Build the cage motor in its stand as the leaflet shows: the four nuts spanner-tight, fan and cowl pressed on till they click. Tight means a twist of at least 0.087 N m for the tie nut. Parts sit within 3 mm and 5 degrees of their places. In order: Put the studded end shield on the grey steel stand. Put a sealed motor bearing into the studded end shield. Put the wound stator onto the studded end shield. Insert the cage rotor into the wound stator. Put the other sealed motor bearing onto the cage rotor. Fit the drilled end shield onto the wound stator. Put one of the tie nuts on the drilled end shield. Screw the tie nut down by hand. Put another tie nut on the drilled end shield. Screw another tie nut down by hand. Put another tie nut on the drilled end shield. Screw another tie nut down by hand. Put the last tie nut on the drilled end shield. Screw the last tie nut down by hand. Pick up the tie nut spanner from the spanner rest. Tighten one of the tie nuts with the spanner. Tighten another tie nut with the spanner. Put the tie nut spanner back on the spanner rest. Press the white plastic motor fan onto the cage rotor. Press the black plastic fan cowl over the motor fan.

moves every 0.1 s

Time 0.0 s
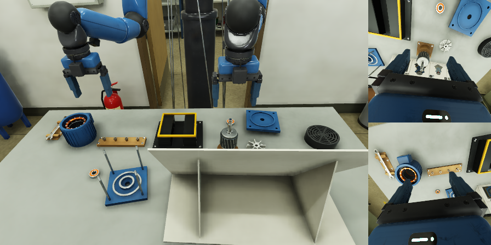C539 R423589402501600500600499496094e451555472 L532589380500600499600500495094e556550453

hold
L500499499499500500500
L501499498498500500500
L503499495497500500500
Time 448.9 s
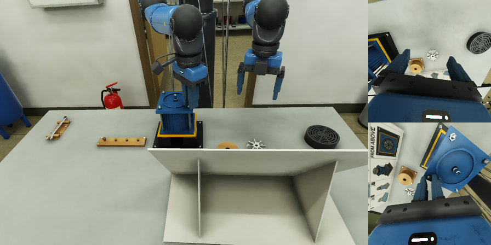C539 R501593385500600500442500582015e472539460 L552592395499600499592500462094e565545473

R500502501
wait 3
R500500500500500500497
hold
hold
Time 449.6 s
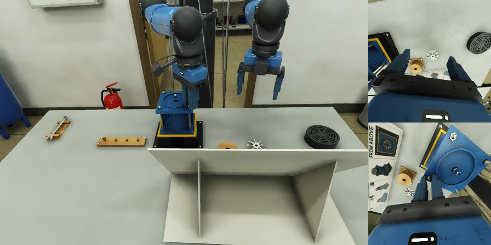C539 R501593385500600500442499582015e472539460 L552592395499600499592500462094e565545473

hold
R500499500500500500497
hold
hold
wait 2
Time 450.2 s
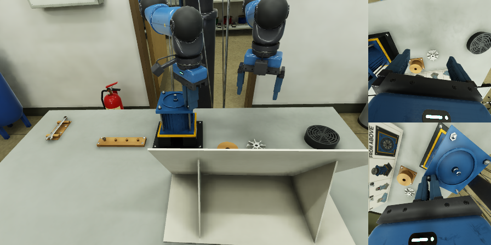C539 R501593385500600501442499582010e472539460 L552592395499600499592500462094e565545473

R500499500500500500496
hold
hold
R500499500500505500509
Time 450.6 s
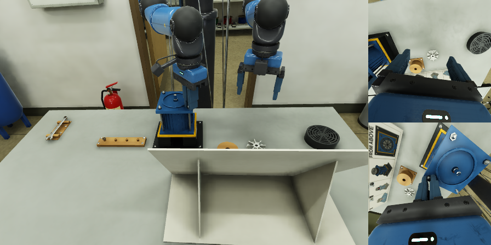C539 R501593385500600501442499582009e472539460 L552592395499600499592500462094e565545473

R501499500500511500500
R501499499500517500500
R501499499500522500500
R501499499500524500500
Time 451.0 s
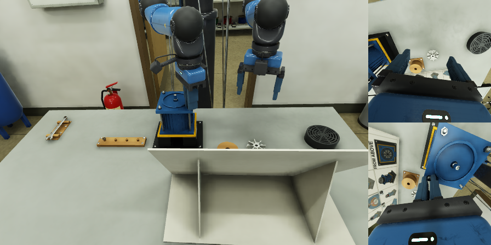C539 R501593385500600501464499593010e473539459 L552592395499600499592500462094e565545473

R501499498500524500509
R501499498500524500500
R500499498500524500500
R500499498500523500500
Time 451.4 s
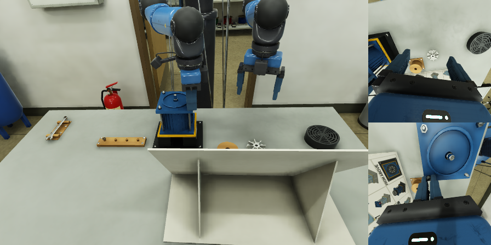C539 R502593384500600501496499600010e473538458 L552592395499600499592500462094e565545473

R500499498500523500500
R500499498500524500500
R501499498500524500500
R500499498499524500500
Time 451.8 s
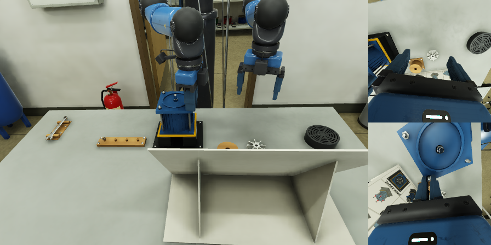C539 R501593383500600501537499593010e473538458 L552592395499600499592500462094e565545473

R500499498499524500500
R500499499500524500500
R500499499500523500500
R499499499500523500500
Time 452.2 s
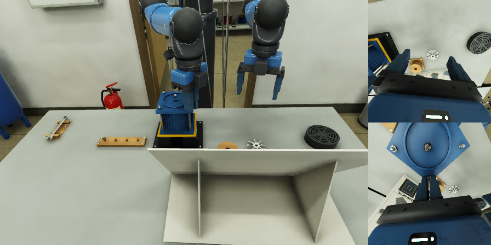C539 R501593383500600500568499574010e473538457 L552592395499600499592500462094e565545473

R499499499500524500500
R499499498500524500500
R498499498500523500500
R498499498500524500500
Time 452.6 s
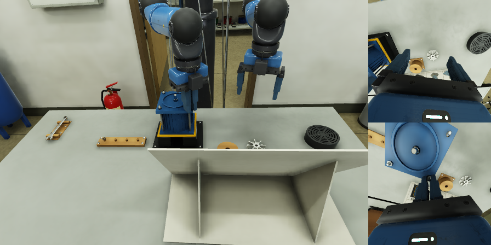C539 R501593382500600501587499549010e473538457 L552592395499600499592500462094e565545473

R498499499500524500500
R498499499499524500500
R498499499499524500500
R498499499500524500500
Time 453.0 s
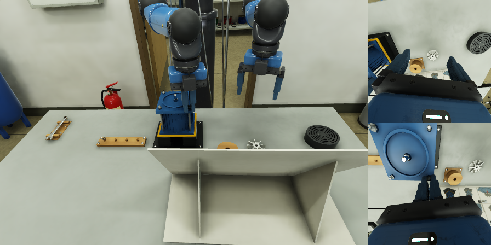C539 R500593382501600500600499509010e473538457 L552592395499600499592500462094e565545473

R498499500500524500500
R498499500500523500500
R498500500500523500500
R498500501500524500500
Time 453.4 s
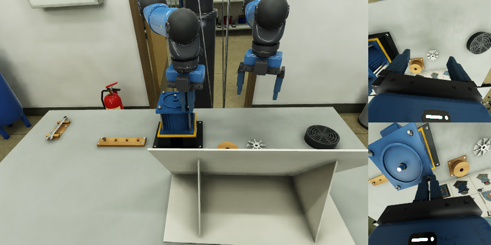C539 R499593382501600500596499473010e472538457 L552592395499600499592500462094e565545473

R498500501500524500500
R499500501500524500500
R499499501500524500500
R499499501500523500500
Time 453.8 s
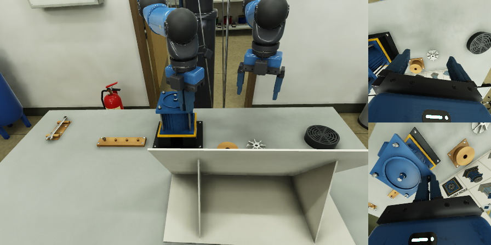C539 R498593382501600500579499439010e472538458 L552592395499600499592500462094e565545473

R499499500500523500500
R499499500500519500500
R499499499499513500500
R499499499499507500500
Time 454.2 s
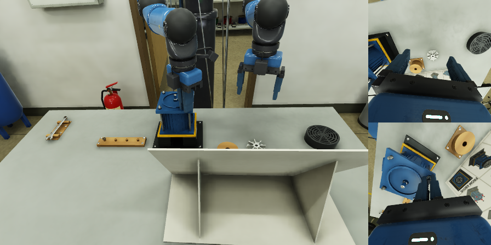C539 R498593383501600500559499419010e472539458 L552592395499600499592500462094e565545473

hold
hold
R500499499500500500514
R500499499500500500505
hold
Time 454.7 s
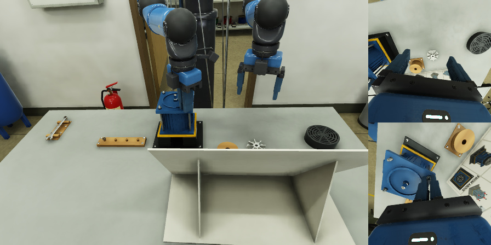C539 R498593383501600500557499418010e472539458 L552592395499600499592500462094e565545473

hold
hold
hold
hold
R500498501
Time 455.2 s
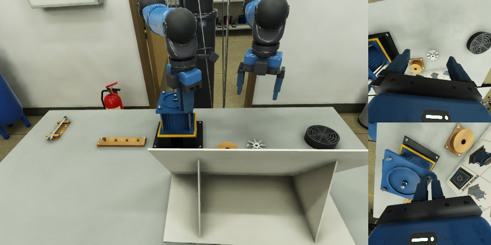C539 R498593382501600500557499418015e472538458 L552592395499600499592500462094e565545473

R501496501500499500500
R502495501500497500500
R501496501500496500500
R500498501500493500500
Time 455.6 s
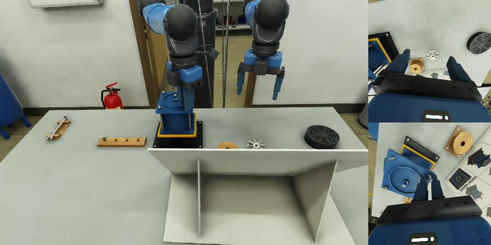C539 R498591383501600499560499420015e472539458 L552592395499600499592500462094e565545473

R500500500500488500500
R501500499500482500500
R501500499500477500500
R501500499500475500500
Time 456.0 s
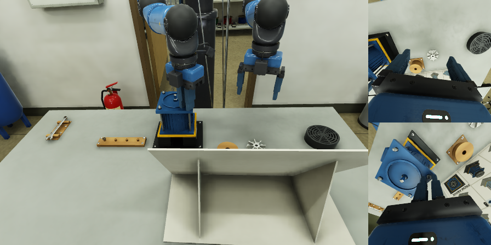C539 R498591382501600500576499435015e472538458 L552592395499600499592500462094e565545473

R501500499500475500500
R502499499500475500500
R502499500500475500500
R502499500500475500500
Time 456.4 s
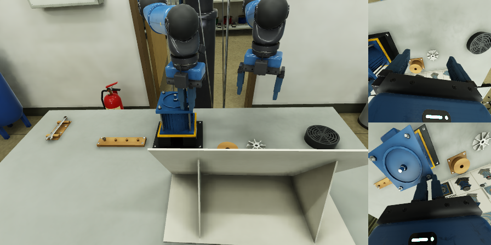C539 R499591382501600500596499473015e472538457 L552592395499600499592500462094e565545473

R502499500500476500500
R502500500500476500500
R501500501500475500500
R501500501500475500500
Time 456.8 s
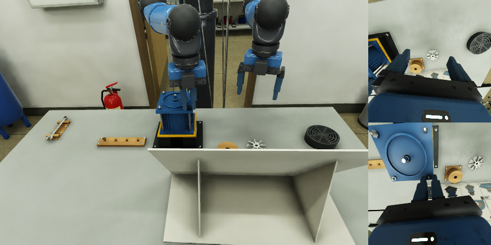C539 R500591382501600500599499511015e473538457 L552592395499600499592500462094e565545473

R502500500500475500500
R502499500500475500500
R501499501500476500500
R501500501500476500500
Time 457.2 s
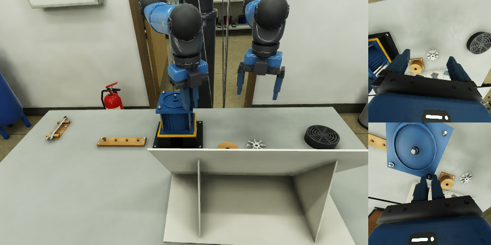C539 R501591382501600501588499548015e473538457 L552592395499600499592500462094e565545473

R501501501500475500500
R501500501499475500500
R501500501499475500500
R501500502500475500500
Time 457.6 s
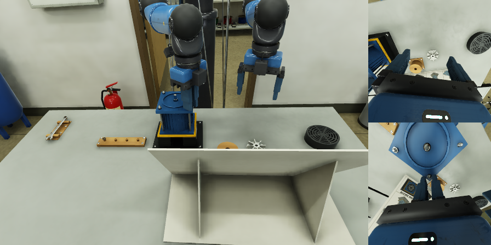C539 R501592383501600500563499577015e473538457 L552592395499600499592500462094e565545473

R501499502500475500500
R501499502500475500500
R501500502500476500500
R501500502500476500500
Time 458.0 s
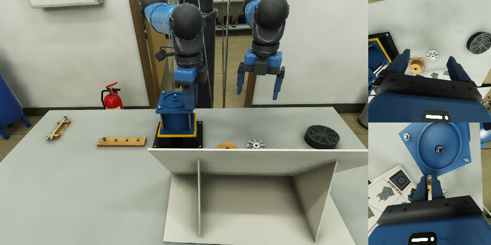C539 R501592383500600501530499595015e473538458 L552592395499600499592500462094e565545473

R501499502500475500500
R500499502500475500500
R500499502500475500500
R500499502500475500500
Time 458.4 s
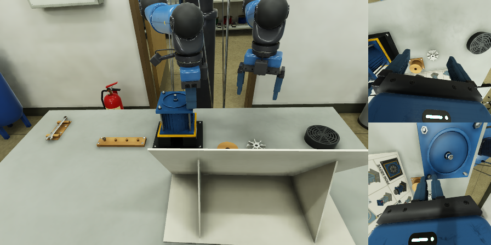C539 R501591384500600501492499600015e473539459 L552592395499600499592500462094e565545473

R500500502500475500500
R499500502500475500500
R499500502500476500500
R499500501500481500500
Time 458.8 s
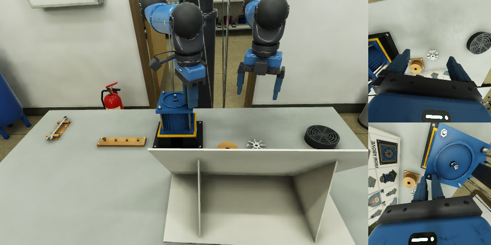C539 R501591385500600501455499589015e473539459 L552592395499600499592500462094e565545473

R499500501500486500500
R500501501500492500500
R501503500500496500500
R501504500
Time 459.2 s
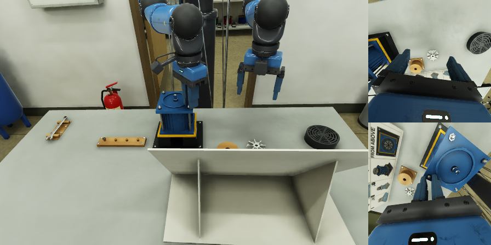C539 R501592385500600501443499582015e473539459 L552592395499600499592500462094e565545473

R501503500
R500502501
hold
R500500500
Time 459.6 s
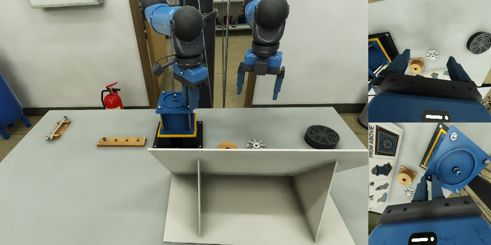C539 R501593385500600501442499582015e473539459 L552592395499600499592500462094e565545473

hold
R500500500500500500497
R500500500500500500496
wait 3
R500499500499500500497
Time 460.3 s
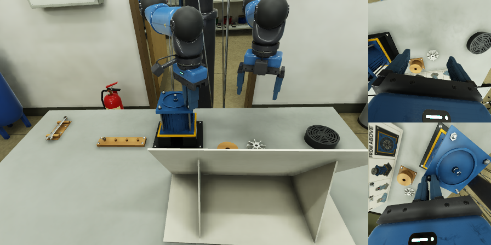C539 R501593385500600501442499582011e473539459 L552592395499600499592500462094e565545473

hold
hold
hold
hold
R501499499500505500500
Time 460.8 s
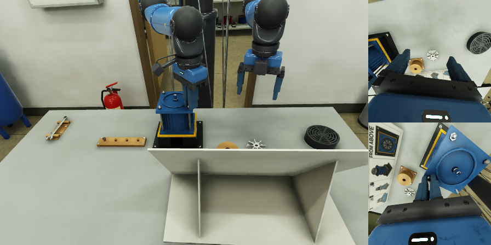C539 R501593385500600501442499582009e473539460 L552592395499600499592500462094e565545473

R501500499500511500500
R501500498500517500500
R502500498500522500500
R502500498500524500500
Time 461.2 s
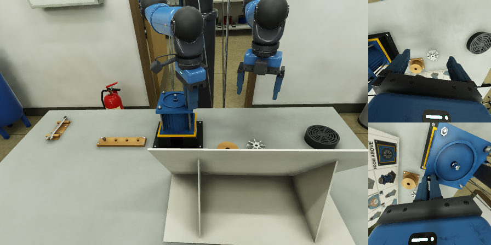C539 R501593385499600501464499593009e473539459 L552592395499600499592500462094e565545473

R502500498500524500500
R501500498499524500500
R501500498499524500500
R501500498500524499500
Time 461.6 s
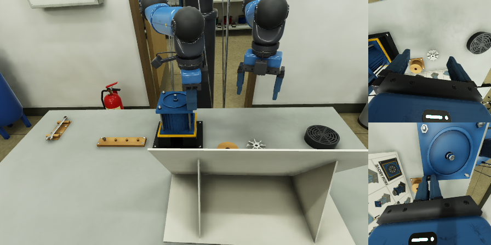C539 R502593384499600501500499600009e473538458 L552592395499600499592500462094e565545473

R501499498500524499500
R501499498500524500500
R501500498500524500500
R501499498500524500500
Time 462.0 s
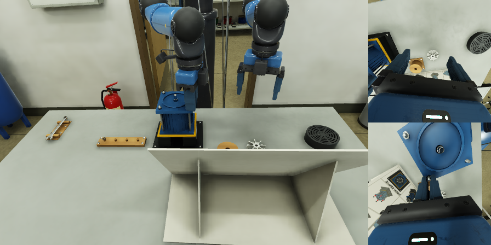C539 R502593383500600501536499593009e473538458 L552592395499600499592500462094e565545473

R501499498500524500500
R500499498500524500500
R500499497499524499500
R500499497499524499500
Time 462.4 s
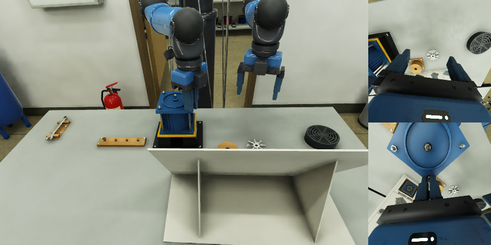C539 R501593383500600501568499574009e473538457 L552592395499600499592500462094e565545473

R500499497500524500500
R500499497500524500500
R499499498499524500500
R499499498499524500500
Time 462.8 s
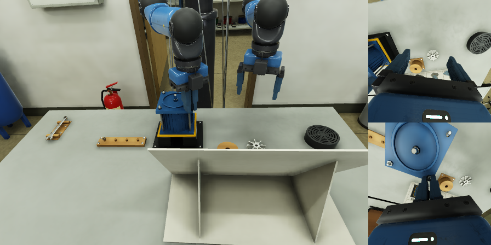C539 R501593382500600501590500544009e473538457 L552592395499600499592500462094e565545473

R499499498500524500500
R498499499500524499500
R498498499499524499500
R498498499499524500500
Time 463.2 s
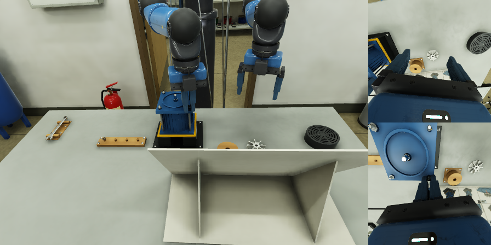C539 R500593382501600500600499509009e473538457 L552592395499600499592500462094e565545473

R498498500500524500500
R498498500500524500500
R498498500500524500500
R498498500500524500500
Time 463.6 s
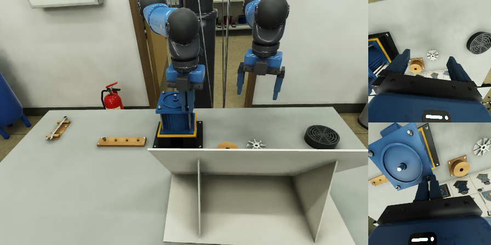C539 R499593382501600500596499472009e472538457 L552592395499600499592500462094e565545473

R499498500500524500500
R499499500499524500500
R499499501499524500500
R499499501500524500500
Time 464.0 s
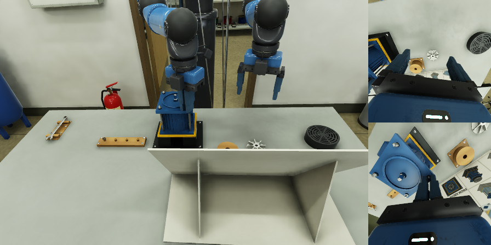C539 R498593382501600499580499440009e472538458 L552592395499600499592500462094e565545473

R499499501500523500500
R499499500500519500500
R499499500500514500500
R499499500500507500500
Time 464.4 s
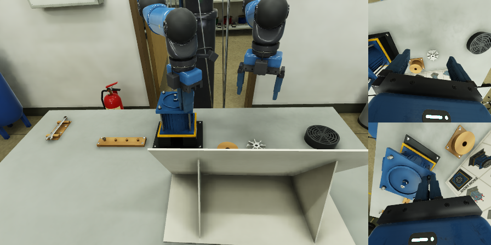C539 R498593383501600500559499419009e472539458 L552592395499600499592500462094e565545473

hold
hold
R500499499500501500506
hold
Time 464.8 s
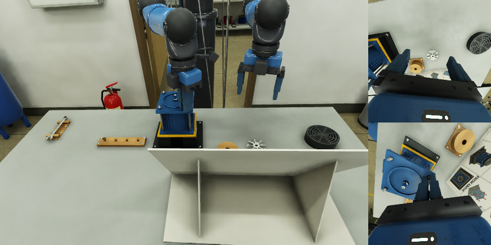C539 R498593383501600500558500418009e472539458 L552592395499600499592500462094e565545473

hold
hold
R500499500
hold
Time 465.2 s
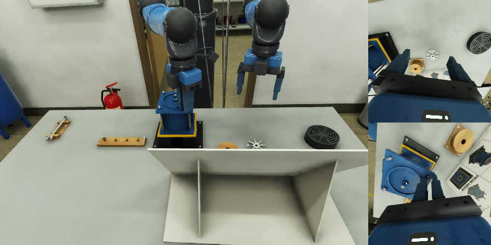C539 R498593382501600500557499418015e472538458 L552592395499600499592500462094e565545473

R500499501
R501498501
R501497501500498500500
R501496501500497500500
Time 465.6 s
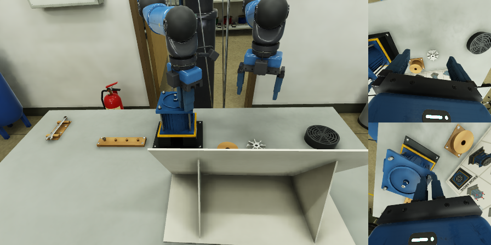C539 R498592382501600500559499419015e472538458 L552592395499600499592500462094e565545473

R501497501500494500500
R501498500500490500500
R500499499500485500500
R501499498500480500500
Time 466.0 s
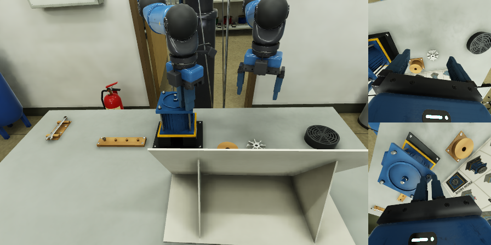C539 R498591382501600500573499432015e472538458 L552592395499600499592500462094e565545473

R501500499500476500500
R502500500500475500500
R502500500500475500500
R502499499500475500500
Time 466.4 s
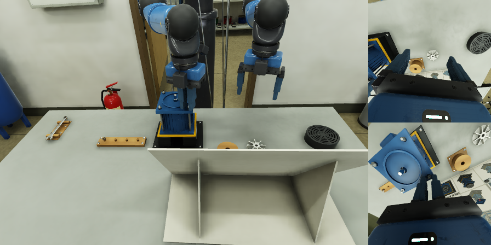C539 R499591382501600500591499459015e472538457 L552592395499600499592500462094e565545473

R501499499500475500500
R501500500500475500500
R501500500500476500500
R502500500500476500500
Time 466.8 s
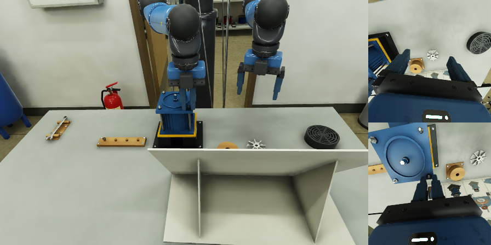C539 R500591382501600500600499501015e473538457 L552592395499600499592500462094e565545473

R502500500500475500500
R501500501500475500500
R501500501500475500500
R502500501500475500500
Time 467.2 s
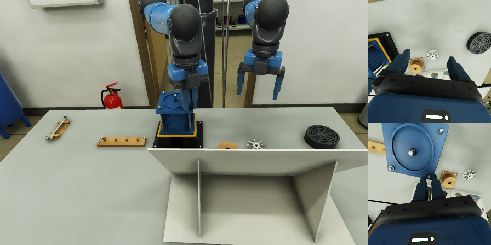C539 R500591382501600501592499539015e473538457 L552592395499600499592500462094e565545473

R502500501500475500500
R502500501500475500500
R502500502500476500500
R502500502500476500500
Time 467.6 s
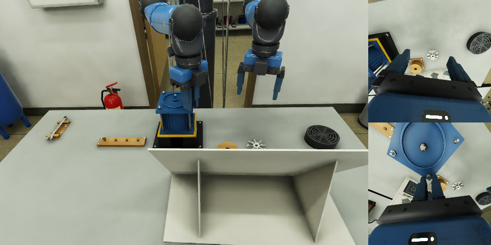C539 R501592382501600501571499571015e473538457 L552592395499600499592500462094e565545473

R501499501500475500500
R500499501500475500500
R500499502500475500500
R501500502500475500500
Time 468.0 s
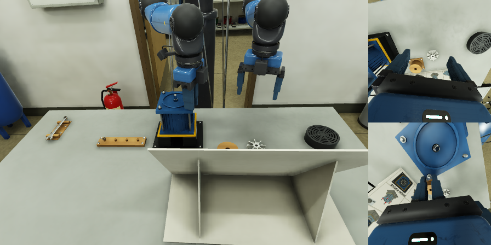C539 R501591383500600501539499592015e473538457 L552592395499600499592500462094e565545473

R501499502500475500500
R500499502500475500500
R500499502500475500500
R501499502500476500500
